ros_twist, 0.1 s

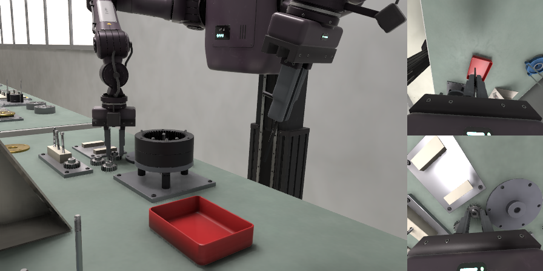R 412 -150 25, 0 0 -100, -86 51 0, 23. L 459 428 222, 4 -26 -97, 99 14 0, 5. Base. Camera 855 725 293, -64 -74 -22, -76 65 4

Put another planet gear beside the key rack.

right_twist: {linear: {x: -0.003, y: 0.008, z: 0.074}, angular: {x: 0.00, y: 0.00, z: 0.00}}
right_gripper: {position: 0.023}
left_twist: {linear: {x: 0.000, y: 0.000, z: 0.000}, angular: {x: 0.00, y: 0.00, z: 0.00}}
left_gripper: {position: 0.000}
cmd_vel: {linear: {x: 0.000, y: 0.000}, angular: {z: 0.00}}
